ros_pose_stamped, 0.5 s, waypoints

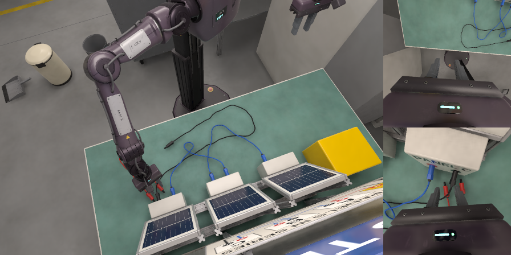R 332 -686 92, 35 -7 -94, -18 -98 1, 36. L 422 46 482, 8 -5 -100, -48 -88 1, 36. Base. Camera 577 -641 1092, -29 25 -92, 74 67 -6
right_pose: {position: {x: 0.3324, y: -0.6864, z: 0.0924}, orientation: {x: 0.980, y: -0.088, z: 0.179, w: 0.020}}
right_gripper: {position: 0.0361}
left_pose: {position: {x: 0.4220, y: 0.0462, z: 0.4821}, orientation: {x: 0.968, y: -0.246, z: 0.047, w: 0.015}}
left_gripper: {position: 0.0361}
base: {forward: 0.0000, left: 0.0000, turn_left: 0.000}

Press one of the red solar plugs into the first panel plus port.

right_pose: {position: {x: 0.2889, y: -0.7379, z: 0.0589}, orientation: {x: 0.983, y: -0.003, z: 0.182, w: 0.007}}
left_pose: {position: {x: 0.4222, y: 0.0462, z: 0.4819}, orientation: {x: 0.968, y: -0.246, z: 0.047, w: 0.015}}
base: {forward: 0.0002, left: -0.0002, turn_left: 0.000}
